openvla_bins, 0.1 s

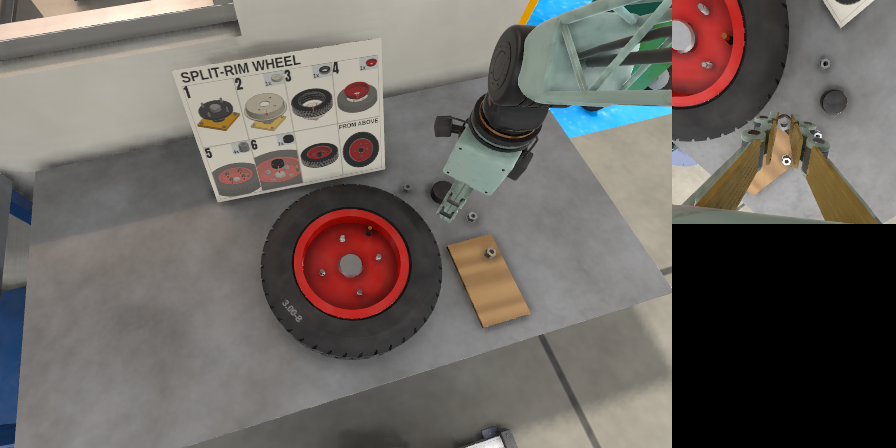R 226 -35 716, -1 42 91, 55 -76 35, 18. Base. Camera 1575, 1 -42 -91

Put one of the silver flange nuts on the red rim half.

121 131 124 128 115 100 14 128 128 128
